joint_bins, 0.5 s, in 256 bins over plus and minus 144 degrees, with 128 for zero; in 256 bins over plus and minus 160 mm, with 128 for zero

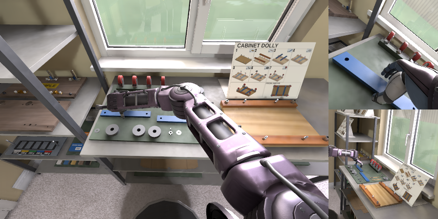R joints 79 3 -103 67 45 -68 98, 605 64 28, 3 10 -99, 96 -29 0, 49, tips 12 8 105, 17 70 105, 4 71 105, -10 71 102, -24 73 92. Torso joints 577. Base. Head -15 49. Camera 127 -21 555, 63 -17 -75, -26 -97 0

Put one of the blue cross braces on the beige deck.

127 128 128 127 128 128 128 131 128 131 128 128 124 128 127 124 129 128 124 128 128 125 128 128 128 128 128 128 128
